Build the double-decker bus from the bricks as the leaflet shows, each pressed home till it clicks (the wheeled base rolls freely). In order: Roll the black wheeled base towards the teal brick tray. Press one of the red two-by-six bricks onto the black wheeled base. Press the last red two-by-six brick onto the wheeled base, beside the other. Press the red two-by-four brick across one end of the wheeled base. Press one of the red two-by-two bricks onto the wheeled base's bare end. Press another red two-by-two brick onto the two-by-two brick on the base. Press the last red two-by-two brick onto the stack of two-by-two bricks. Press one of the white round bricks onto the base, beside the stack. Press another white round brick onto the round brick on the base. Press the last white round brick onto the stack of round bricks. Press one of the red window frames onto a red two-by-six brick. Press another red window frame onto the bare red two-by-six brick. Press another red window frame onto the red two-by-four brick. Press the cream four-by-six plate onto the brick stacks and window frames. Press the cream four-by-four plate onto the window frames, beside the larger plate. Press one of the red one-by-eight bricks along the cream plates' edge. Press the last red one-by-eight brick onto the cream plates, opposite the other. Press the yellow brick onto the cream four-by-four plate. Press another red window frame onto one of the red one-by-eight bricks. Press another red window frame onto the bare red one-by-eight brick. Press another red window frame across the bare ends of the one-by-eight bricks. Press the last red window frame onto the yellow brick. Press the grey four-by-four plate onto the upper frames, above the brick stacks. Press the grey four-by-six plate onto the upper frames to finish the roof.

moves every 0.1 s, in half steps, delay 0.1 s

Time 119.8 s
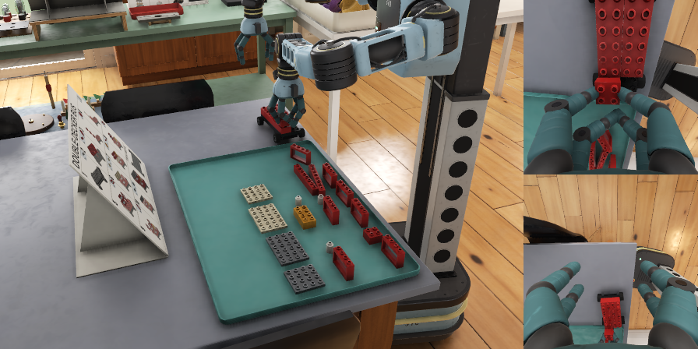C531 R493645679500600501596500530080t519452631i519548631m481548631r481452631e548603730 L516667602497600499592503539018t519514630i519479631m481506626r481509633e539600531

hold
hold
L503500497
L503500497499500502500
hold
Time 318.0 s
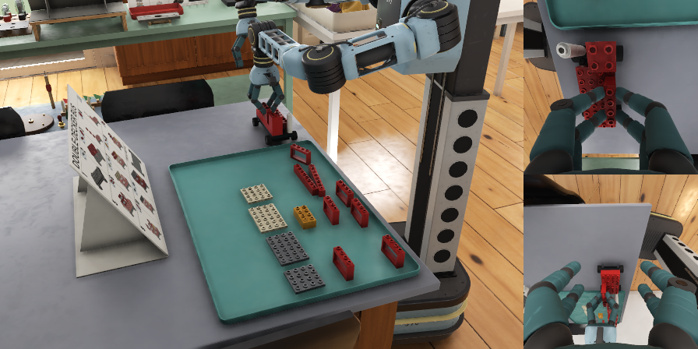C531 R492645668510594468596500529079t519452631i519548631m481548631r481452631e548607728 L501662619503600502404503472008t518511630i519486630m481488630r481513630e536608550

hold
hold
L502516496
L502518496
L502520496t500476486i500535478m500533478
hold
hold
L503520497
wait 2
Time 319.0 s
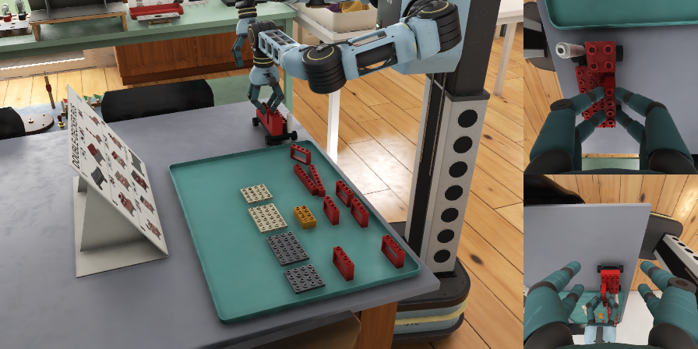C531 R492645668510594468596500529079t519452631i519548631m481548631r481452631e548607728 L501663619503600502404503472008t518511630i519486630m481488630r481512630e536608550

hold
L501504498
L502508496
L502506496
L503504497t500482491i500528485m500526485r500475486
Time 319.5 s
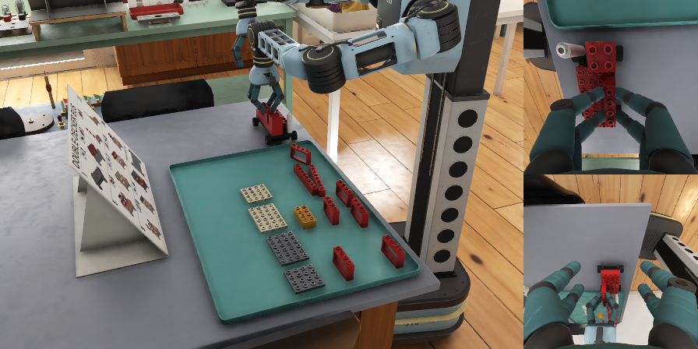C531 R492645668510594468596500529079t519452631i519548631m481548631r481452631e548607728 L500662619503600502404504472008t518511630i519486630m481487630r481512630e536608550

L503502497t500494497i500510496m500510496r500491496
Lt500501500i500499500m500499500r500501500
Lt500503500i500497500m500497500r500503500
Lt500505500i500495500m500495500r500505500
Lt500509500i500493500m500493500r500508500
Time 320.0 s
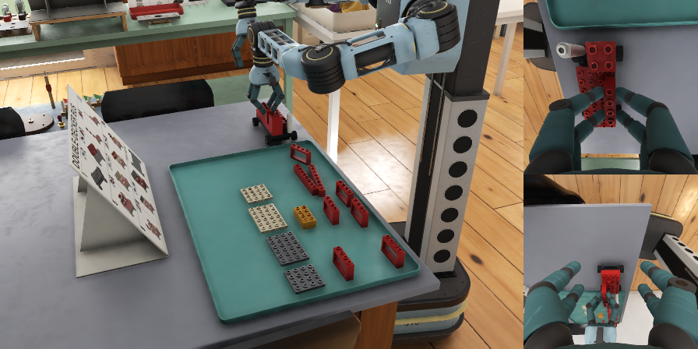C531 R492645668510594468596500529079t519452631i519548631m481548631r481452631e548607728 L500662619503600502404504472013t518513630i519484631m481485631r481514630e536608550

Lt500508501r500508501
Li500497500r500504501
Lt500502501
hold
hold
L502480496
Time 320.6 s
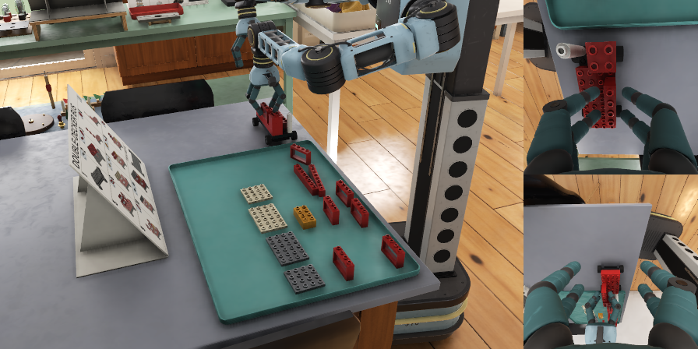C531 R492645668510594468596500529079t519452631i519548631m481548631r481452631e548607728 L501663619503600502404504472028t518522631i519478631m481478631r481522631e536608550

L503460493
L513442471
L527438446
L541456415
L549478397
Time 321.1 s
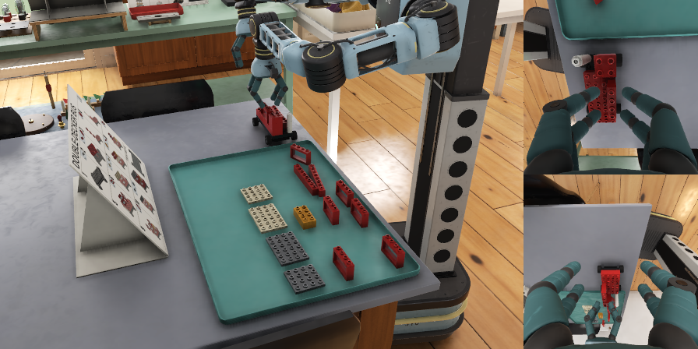C531 R492645669510594468596500529079t519452631i519548631m481548631r481452631e548607728 L503654615503600502404503472028t518522631i519478631m481478631r481522631e536606546

L554496386498498499500
L558504381t500501500i500499500m500499500r500501500
L560506382
L562508383498498499500
L562508383498496499500r500501500
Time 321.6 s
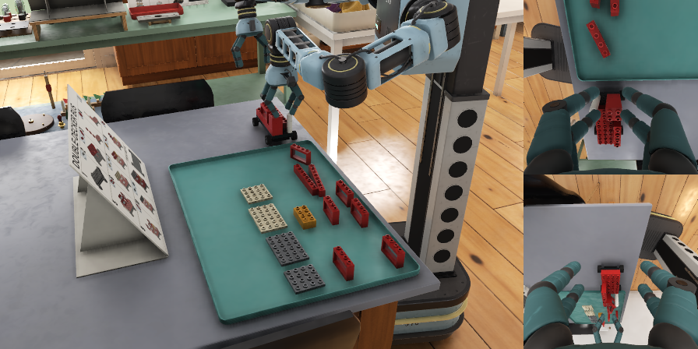C531 R492645668510594468596500529079t519452631i519548631m481548631r481452631e548607729 L513653592502600502404502471029t518523631i519477631m481478631r481522631e545606524

L561510385
L561508385
L563508386496498498500
L563506384
L564506382496496498500
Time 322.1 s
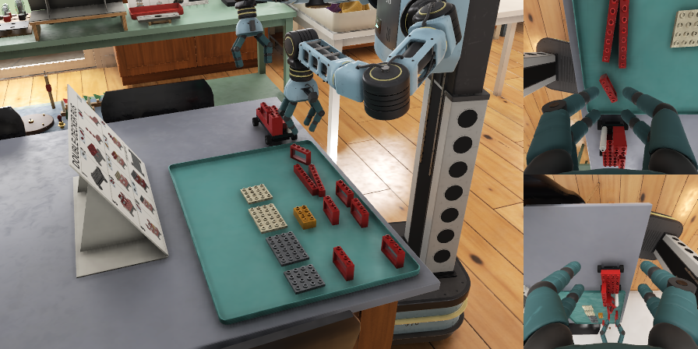C531 R492645668510594468596500529079t519452631i519548631m481548631r481452631e548607728 L525655569501600502405502469030t518523631i519477631m481477631r481523631e563604504

L562506381
L562506381498496499500
L560508382
L557510383
L556512385498498499500
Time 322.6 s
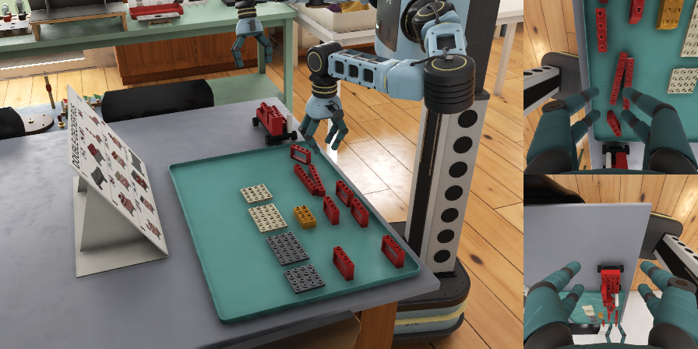C531 R492645668510594468596500529079t519452631i519548631m481548631r481452631e548607728 L537656546501600501405501468030t518523631i519477631m481477631r481523631e589596492

L556516391498496499500
L548526408
L538538430
L523544458
L514542480
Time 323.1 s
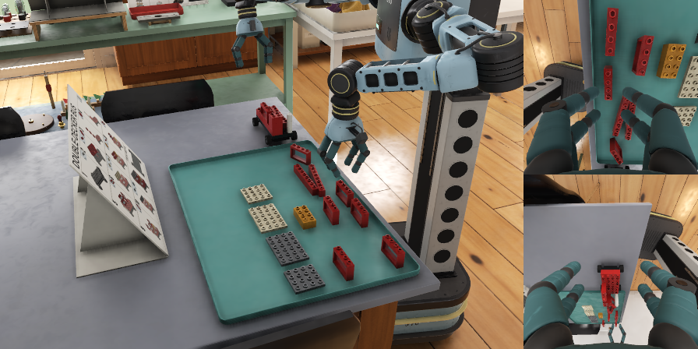C531 R492645668510594468596500529079t519452631i519548631m481548631r481452631e548607728 L546661526501600501406502466030t518523631i519477631m481477631r481523631e611585492

L508528493
hold
hold
hold
hold
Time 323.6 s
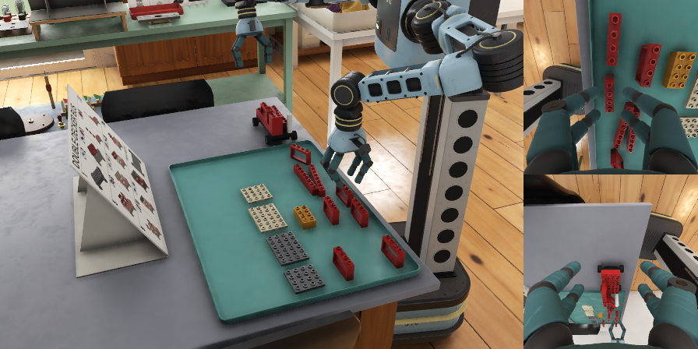C531 R492645668510594468596500529079t519452631i519548631m481548631r481452631e548607728 L547666525502600500406502466030t518523631i519477631m481477631r481523631e612585492

hold
hold
hold
L499498502
hold
L499500502
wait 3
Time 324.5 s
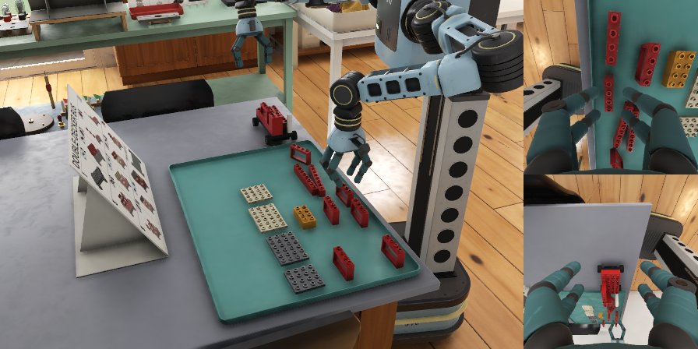C531 R492645668510594468596500529079t519452631i519548631m481548631r481452631e548607728 L547666525502600500406502466030t518523631i519477631m481477631r481523631e611585492

L505510504
L506522507499500502500
L506532507
L505534504
L504530502
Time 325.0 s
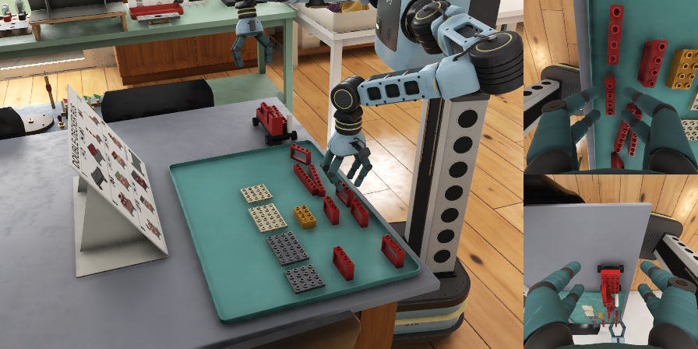C531 R492645668510594468596500529079t519452631i519548631m481548631r481452631e548607728 L548670526501600500406501466030t518523631i519477631m481477631r481523631e610586492

L502522501
hold
L502506501
hold
hold
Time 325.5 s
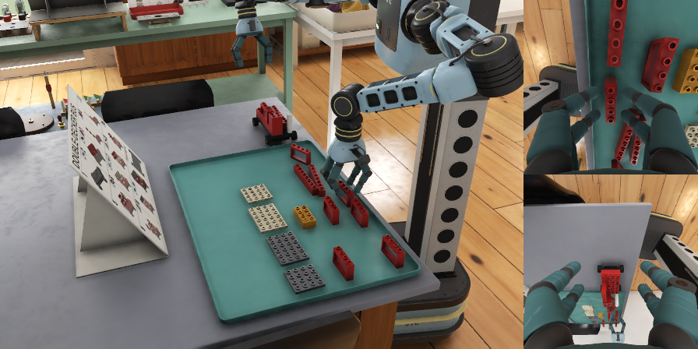C531 R492645668510594468596500529079t519452631i519548631m481548631r481452631e548607728 L548673526501600500406501466030t518523631i519477631m481477631r481523631e609587491

hold
Lt500495500i500504500m500504500r500495500
hold
Lt500495500i500504500
Lt500495500i500504500m500504500r500495500
Lt500495500i500504500m500504500r500495500
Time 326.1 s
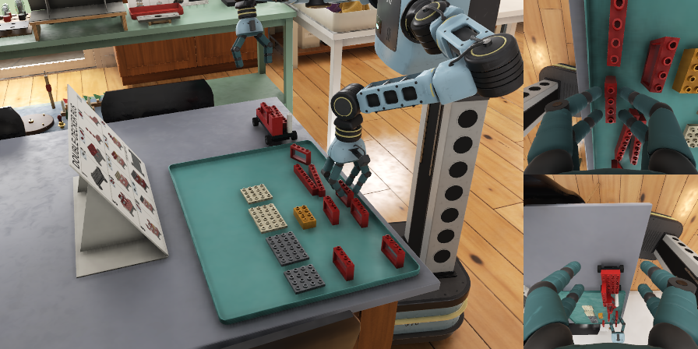C531 R492645668510594468596500529079t519452631i519548631m481548631r481452631e548607728 L548674526501600500406501466021t518518631i519481631m481481631r481519631e609587491

Lt500495500i500504500
Lt500495500i500504500m500504500r500495500
Lt500494500i500504500m500504500r500495500
Lt500499499i500501500m500499500r500499500
Lt500491495i500515494m500513494r500487494
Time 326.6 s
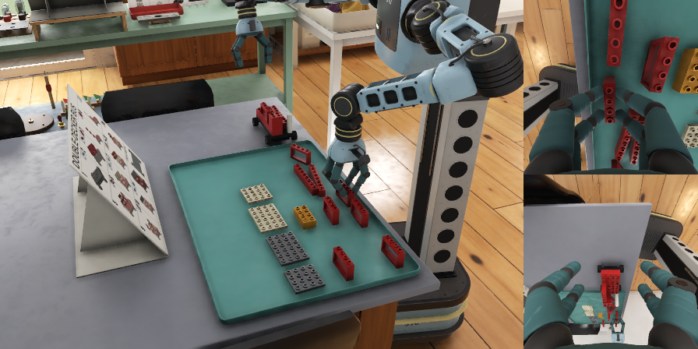C531 R492645668510594468596500529079t519452631i519548631m481548631r481452631e548607728 L548673526501600500406501466012t518512632i519484631m481484631r481514631e609587491

Lt500482490i500528485m500527486r500474485
Lt500476486i500536477m500536478r500466477
Lt500477487m500534479r500467479
Lr500468479
Lt500478488
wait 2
L502476501
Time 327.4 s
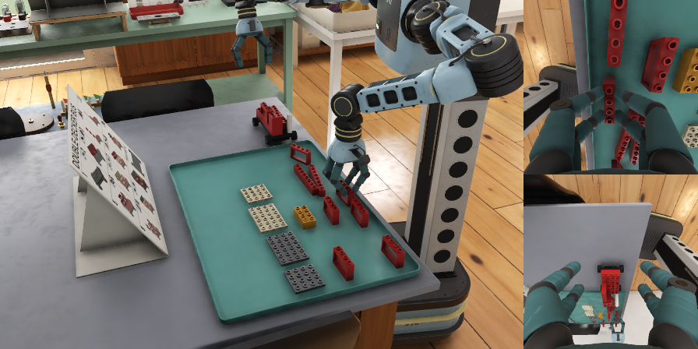C531 R492645668510594468596500529079t519452631i519548631m481548631r481452631e548607728 L548674526501600500406501466009t518510630i519485630m481486630r481511630e609587491

L500450500
L500416500
L500392504e531486505
L494386524
L484394550
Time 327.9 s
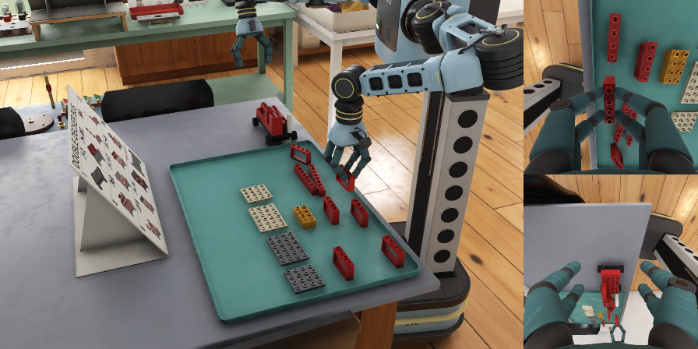C531 R492645668510594468596500529079t519452631i519548631m481548631r481452631e548607728 L547660526500600500406500466009t518510630i519485630m481486630r481511630e612584492

L472424582
L463452606501502498500
L456476621503502497500
L456488627
L455494629503502499500
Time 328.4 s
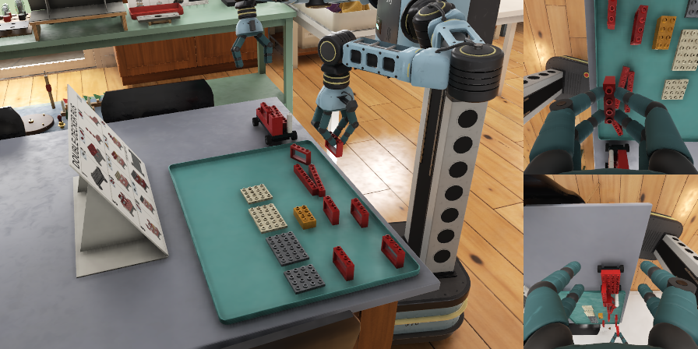C531 R492645668510594468596500529079t519452631i519548631m481548631r481452631e548607728 L541648544501600500406501466009t518510630i519485630m481486630r481511630e600590491

L456494632e343550547
L457494634503502499500
L455494633
L457494630
L454494626502502501500
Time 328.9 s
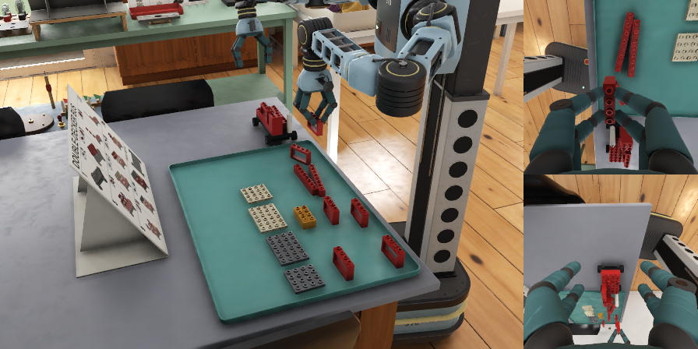C531 R492645668510594468596500529079t519452631i519548631m481548631r481452631e548608728 L531647570503600501406503467009t518510630i519486630m481486630r481511630e568600500

L455494624502504501500
L455492624
L456492627502502501500
L458494628503502499500
L458494628t500479489i500535477
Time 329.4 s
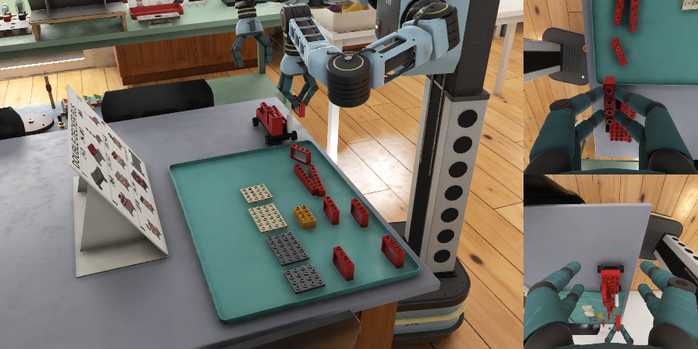C531 R492645668510594468596500529079t519452631i519548631m481548631r481452631e548608728 L522646595504600501405504469008t518510630i519486630m481486630r481511630e546604521

L456498627
L456514621504502502500
L460536609
L473560575
L484572541
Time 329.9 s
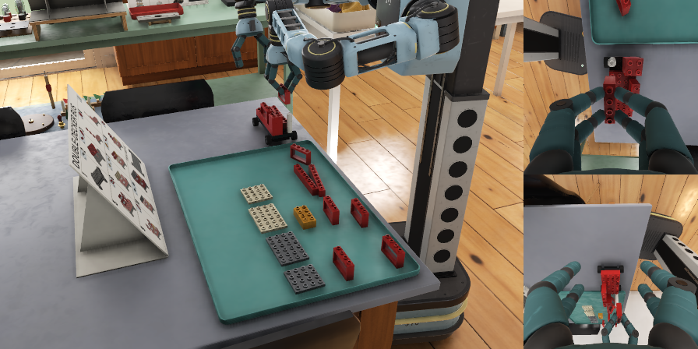C531 R492645669510594468596500529079t519452631i519548631m481548631r481452631e548607728 L513648620505600501405505470008t518511630i519486630m481486630r481511630e535603545

L494568513
L498556499
L500534496
hold
hold
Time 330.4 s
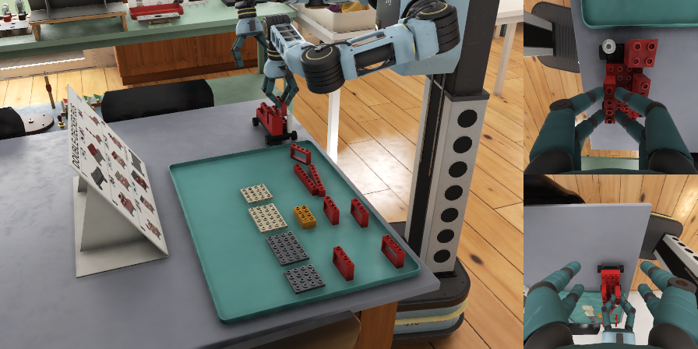C531 R492645668510594468596500529079t519452631i519548631m481548631r481452631e548608728 L511660624504600502405505470008t518511630i519486630m481486630r481511630e536608550

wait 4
L503500497
L504500495
Lm500534478
hold
hold
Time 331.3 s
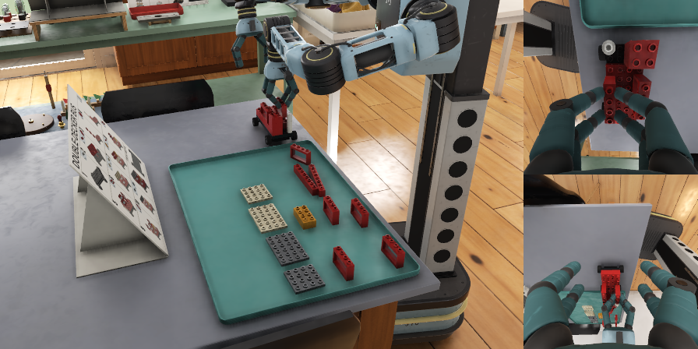C531 R492645668510594468596500529079t519452631i519548631m481548631r481452631e548608728 L511660623504600502405504470008t518511630i519486630m481486630r481511630e536609549

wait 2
L503502499
L503504499497500501500
hold
L501502498
L501502498
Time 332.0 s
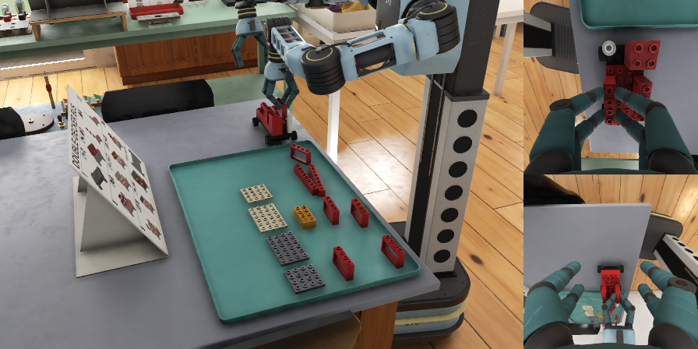C531 R492645668510594468596500529079t519452631i519548631m481548631r481452631e548608728 L512661623504600501405504470008t518511630i519486630m481486630r481511630e536609550

L501502498
L502502501
L502502501
L501502498
L501502498
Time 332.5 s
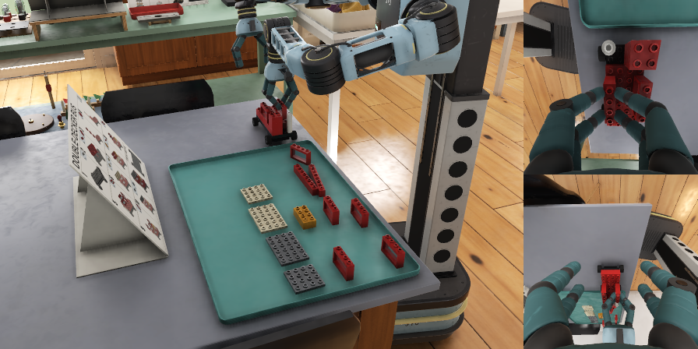C531 R492645668510594468596500529079t519452631i519548631m481548631r481452631e548608728 L511661623504600501405504470008t518511630i519486630m481486630r481511630e536609550

L502504496
L503504499t500480490r500468480
L501500498
hold
L501498498
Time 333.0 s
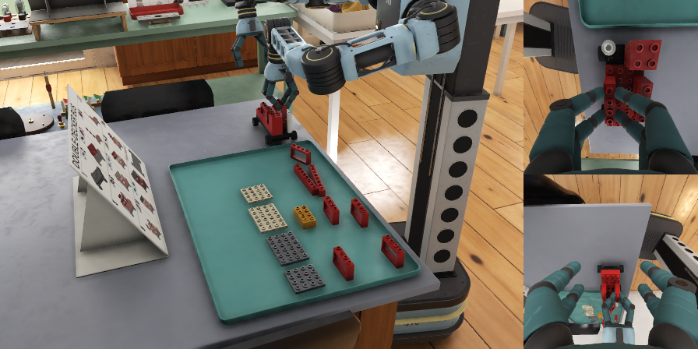C531 R492645668510594468596500529079t519452631i519548631m481548631r481452631e548608728 L511661623504600501405504470008t518511630i519486630m481486630r481511630e536609550

hold
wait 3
L503502499
L503508499
L503514499
L503518497
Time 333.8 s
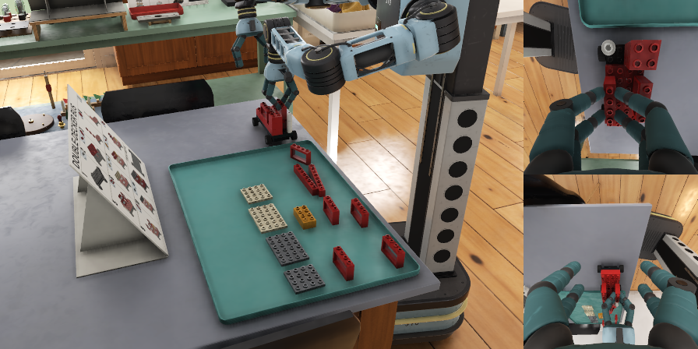C531 R492645668510594468596500529079t519452631i519548631m481548631r481452631e548607728 L511662624504600501405504470008t518511630i519486630m481487630r481511630e536609550

L503520497
hold
L503516497
hold
L501518498t500477488i500533480m500533480r500468479
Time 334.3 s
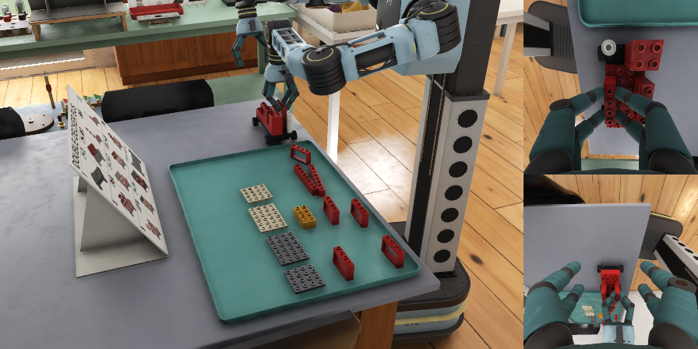C531 R492645668510594468596500529079t519452631i519548631m481548631r481452631e548608728 L512663624503600501405503470008t518511630i519486630m481487630r481511630e536609550

L501520498
hold
hold
hold
L502504496
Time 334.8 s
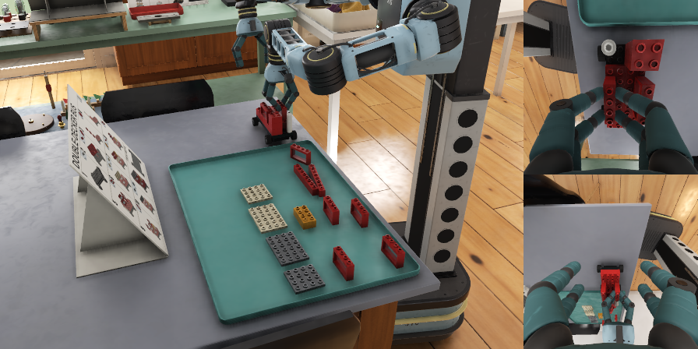C531 R492645668510594468596500529079t519452631i519548631m481548631r481452631e548608728 L511663624503600501405503470008t518510630i519486630m481486630r481511630e536609550

L502506496
L502506495
L502504495t500483491i500527486m500526486r500475486
L502502495t500494497i500510496m500509496r500491496
Lt500501500i500499500m500499500r500501500
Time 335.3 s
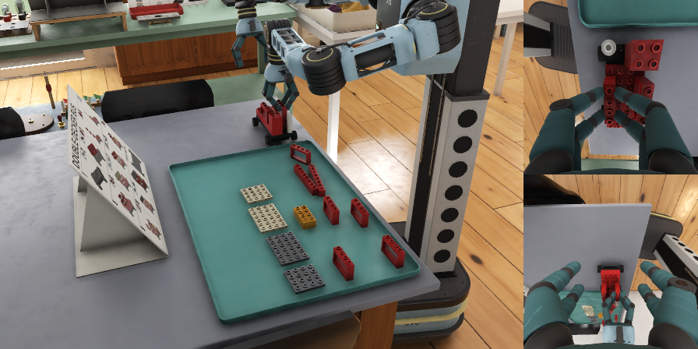C531 R492645668510594468596500529079t519452631i519548631m481548631r481452631e548608728 L512662623503600501405504470009t518511630i519486630m481486630r481511630e536609550

Lt500503500i500497500m500497500r500503500
Lt500505500i500496500m500496500r500505500
hold
hold
L503500499t500503500i500501500m500500501r500503500
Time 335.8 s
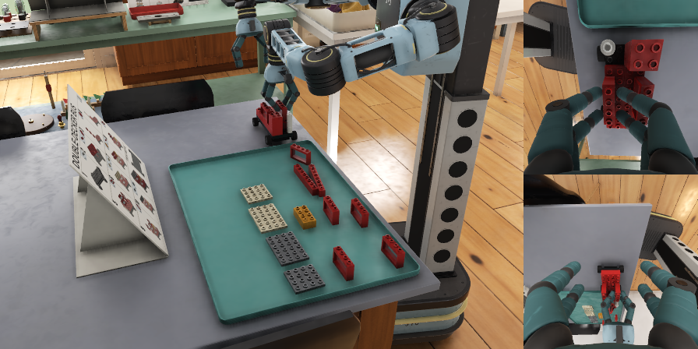C531 R492645668510594468596500529079t519452631i519548631m481548631r481452631e548608728 L511663623504600501405504470019t518516630i519481631m481481630r481516630e536609550

Lt500503501i500500501m500500501r500503501
Lt500503501m500499500
Li500499500m500499500r500502501
hold
Lt500501500
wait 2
L501480498
L502462495
L507444475500496500500
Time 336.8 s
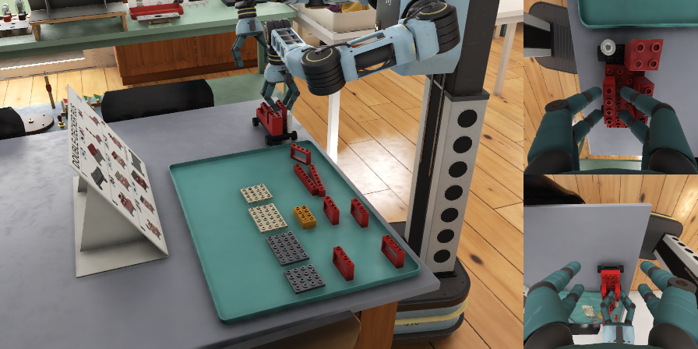C531 R492645668510594468596500529079t519452631i519548631m481548631r481452631e548608728 L511662623504600501405504470023t518520631i519480631m481480631r481519631e536609550

L513440447500488500500
L522458418500480500500
R504498495t500504500i500495500m500495500r500504500 L527480396500474500500
R508498482 L531502387500470500500
R516498464t500504500i500495500 L532512385499468502500t500503500i500497500m500496500r500504500
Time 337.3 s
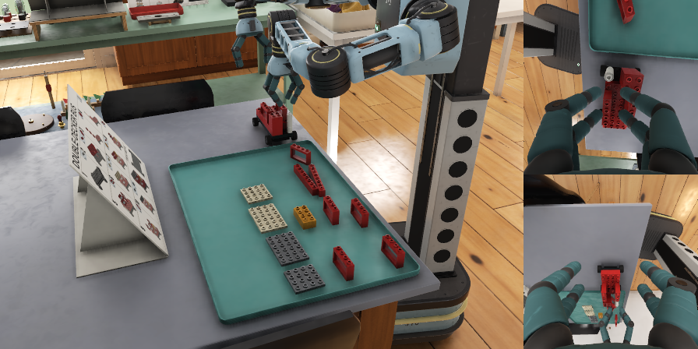C531 R492645668510594468596500529076t519454631i519546631m481546631r481453631e548608728 L514653610503600502408503460023t518520631i519480631m481480631r481519631e538606539

R527496440t500505500i500495500m500495500r500504500 L535518384497468501500
R536494420499500502500i500495500m500495500r500504500 L536520382497468501500m500497500
R543494410496500514500t500505500i500495500m500495500r500504500 L535524380498468499500
R545494404492500527500t500505500i500495500m500495500r500504500 L533530383498468499500
R547496405488500536500t500505500i500495500m500495500r500504500 L527538402498470499500
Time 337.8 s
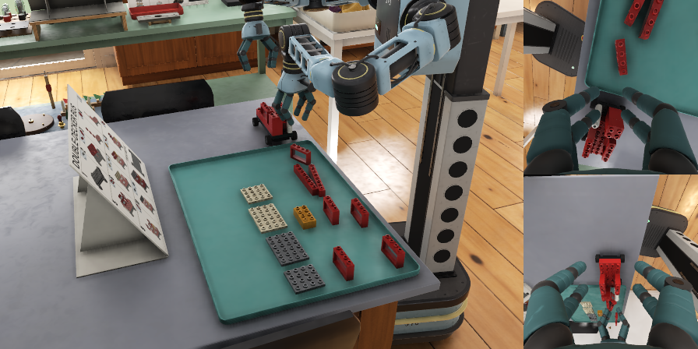C531 R497644655507594468596503529063t519460631i519539631m481540631r481459631e546609726 L520657587501600502419502441029t518523631i519477631m481477631r481523631e550607518

R550498404486500540500t500505500i500495500m500495500r500504500 L521546428498474499500
R550498404484500541500t500505500i500495500m500495500r500504500 L514548458
R551500402484498541500t500505500i500495500m500495500r500505500 L507544479
R553502403484498541500t500505500i500495500m500495500r500505500 L503530493
R553504403486498542500t500505500i500495500m500495500r500505500
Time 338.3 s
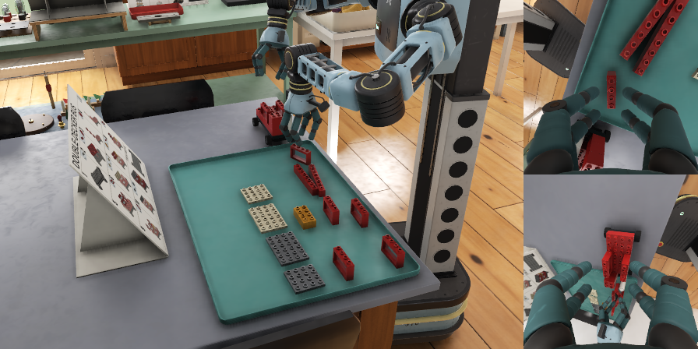C531 R506644635481590460591532528049t519468631i519532631m481533631r481464631e547612726 L523666576501600502428502431029t518523631i519477631m481477631r481523631e561609508

R553510403486500542500t500505500i500495500m500495500r500505500
R550516404484500541500t500505500i500495500m500495500r500505500
R544524417485500537500t500506500i500495500m500495500r500506500
R535530437488500532500t500506500i500495500m500494500r500506500
R524534462490500526500t500506500i500495500m500494500r500506500
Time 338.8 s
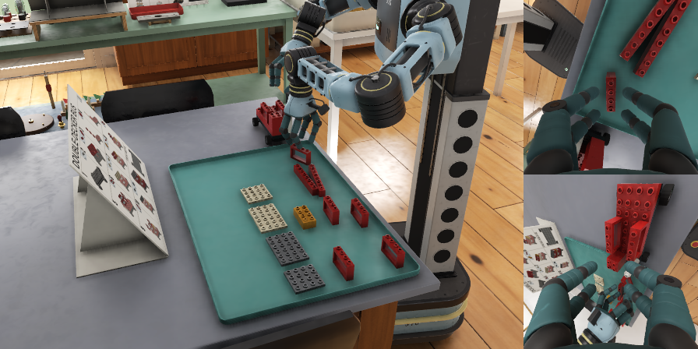C531 R515647617458577452578558524034t519476631i519526631m481526631r481471632e545621719 L523667575501600502428502431029t518523631i519477631m481477631r481523631e561610508

R515534482494500519500t500506500i500495500m500494500r500506500
R509524495t500506500i500495500m500494500r500506500
R504512500498500505500t500506500i500495500m500494500r500506500
Rt500506500i500495500m500494500r500506500
R502500501t500506500i500495500m500494500r500506500
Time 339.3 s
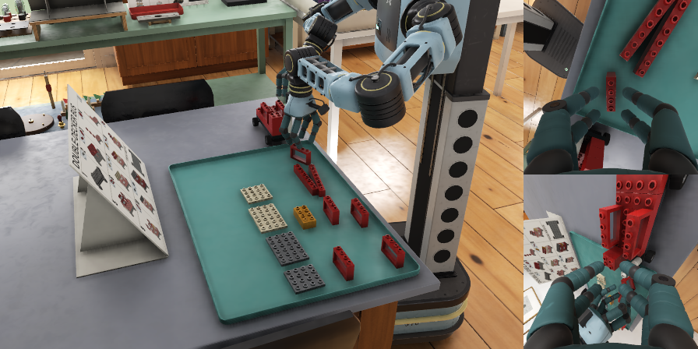C531 R517652613450570449572566521018t519485631i519519631m481518631r481480632e548627717 L523667575501600502428502431029t518523631i519477631m481477631r481523631e561610508

R502500501t500506500i500495500m500494500r500506500
Rt500506500i500495500m500494500r500506500
Rt500506500i500495500m500494500r500506500
Rt500505500i500495500m500494500r500506500
Ri500495500m500494500r500506500 L501500503
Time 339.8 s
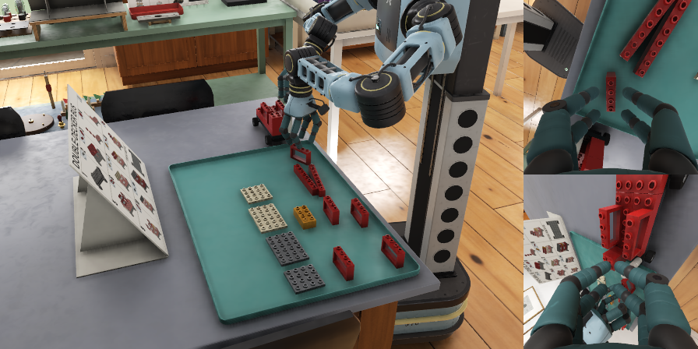C531 R517652613450570449572567521002t519494631i519512631m481510631r481488632e549627717 L523667575501600502428502431029t518523631i519477631m481477631r481523631e561610508

Ri500495500r500506500
Ri500494500r500505500
Rt500503498i500496498m500496498r500504498
Rt500505497i500493496m500492496r500508496
Rt500508496i500489494m500488494r500511494
Rt500513493i500480489m500479489r500520489
R502502501m500480489r500520489
R501506503500498500500
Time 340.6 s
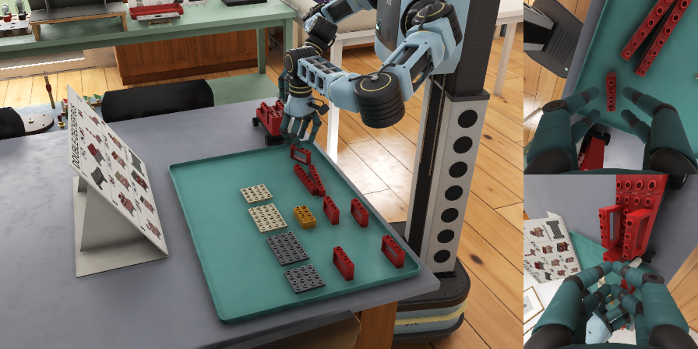C531 R517652613450570449572567521000t519496631i519508631m481505631r481494631e549627717 L523667576501600502428502431029t518523631i519477631m481477631r481523631e560610508

R498510504i500481490
R498512504
R500514504
R501512503
R502510501
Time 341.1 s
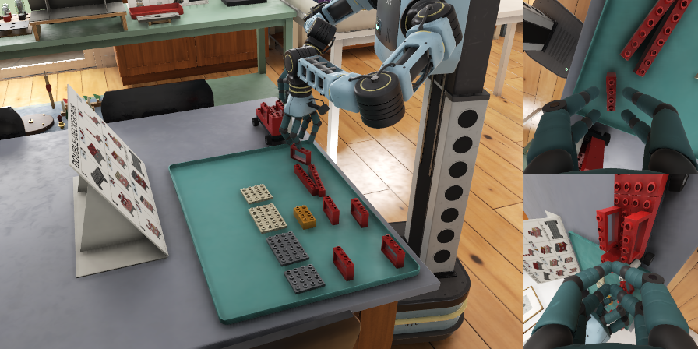C531 R516654613450570449571567522000t519497630i519507631m481504631r481494631e549627718 L523667576501600502428502431029t518523631i519477631m481477631r481523631e560610508

R502508501
R502508501
R502506501
R502504501
R503504499
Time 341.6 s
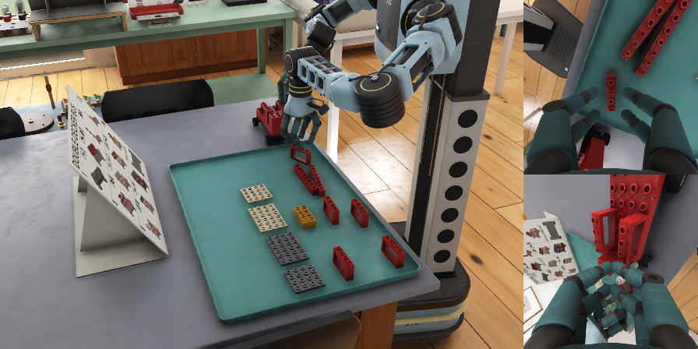C531 R516656614450570449571566522000t519497630i519507631m481504631r481494631e550628718 L523667576501600502428502431029t518523631i519477631m481477631r481523631e561610508

hold
R501504498
hold
R502504501
R501504503
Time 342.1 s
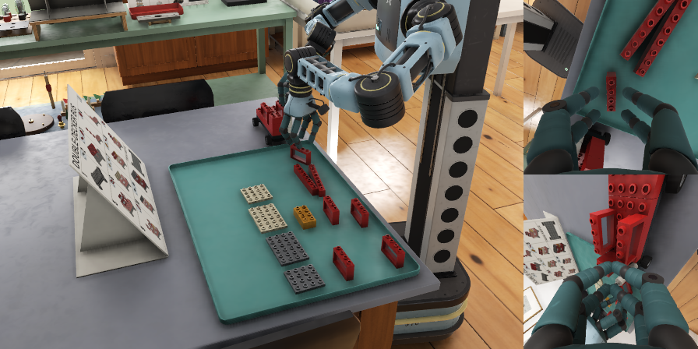C531 R516657613450570449571567522000t519497630i519507631m481504631r481494631e550628718 L523667576501600502428502431029t518523631i519477631m481477631r481523631e560610508

R502500501
hold
R500498500
hold
hold
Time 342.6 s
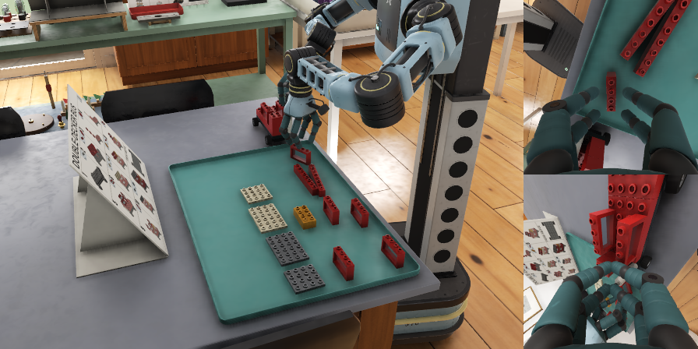C531 R516657614450570449571566522000t519496630i519507630m481504631r481494631e550628718 L523667576501600502428502431029t518523631i519477631m481477631r481523631e560610508

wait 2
R502500501
R502502501
R502504501
R502506501
hold
R502504501
hold
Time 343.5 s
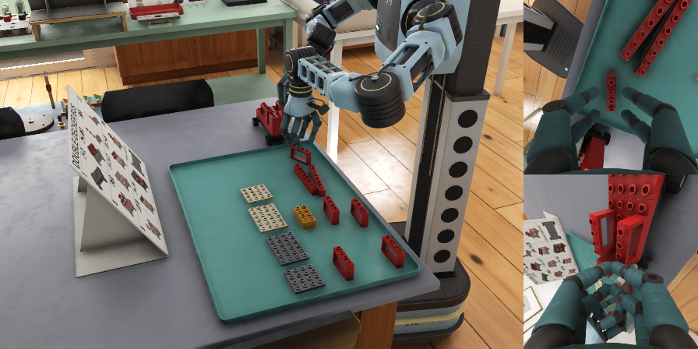C531 R516657614450570449571567522000t519496631i519506630m481504631r481494631e551628718 L523667576501600502428502431029t518523631i519477631m481477631r481523631e560610508

hold
hold
L501514498
L502528495
L502536495
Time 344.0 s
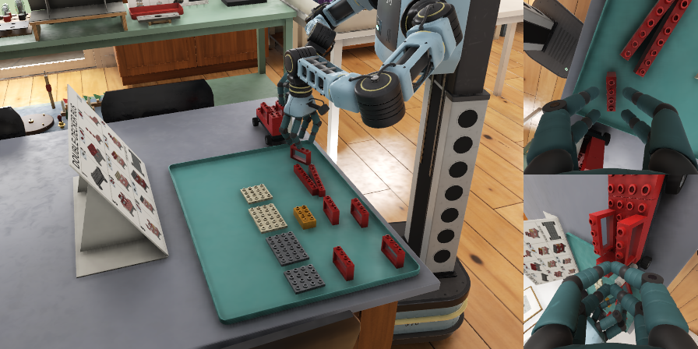C531 R516657614450570449571567522000t519496631i519506630m481504631r481494631e551628718 L523668576501600502428502431029t518523631i519477631m481477631r481523631e561610508

L503532497499498502500
L503520499
hold
L500502500500500500500
hold
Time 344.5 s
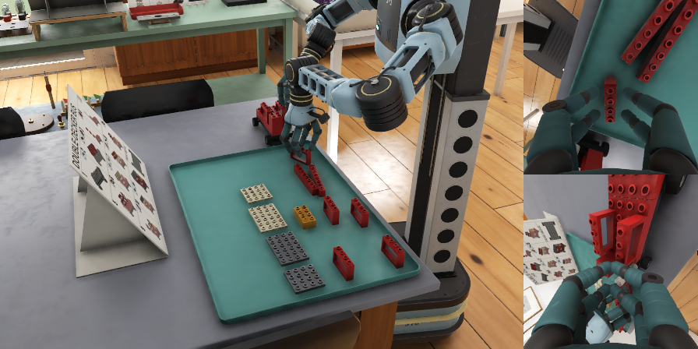C531 R516657614450570449571567522000t519496631i519506630m481504631r481494631e551628718 L524673575500600501429501430029t518523631i519477631m481477631r481523631e562612508

hold
hold
L504500502
Lt500496500i500504500m500504500r500495500
hold
Lt500496500i500504500m500504500r500495500
